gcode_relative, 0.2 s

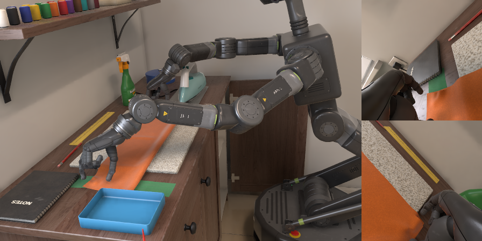R 643 178 832, 1 0 -100, 97 24 0, 32, tips 15 14 124, 15 79 125, 6 43 74, -10 41 66, -22 39 60. L 645 727 830, 11 33 -94, -92 -33 -22, 33, tips 15 -14 124, 15 -80 125, 6 -44 74, -10 -40 66, -22 -39 59. Camera 195 1443 1301, 25 -89 -38, -97 -24 -7

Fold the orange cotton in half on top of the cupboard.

T1 G91 G1 X1.1 Y-0.2 Z-0.4 A0.0 B0.0 C0.0 S31.5
T2 G91 G1 X0.7 Y0.0 Z0.0 A0.0 B0.0 C0.0 S33.2
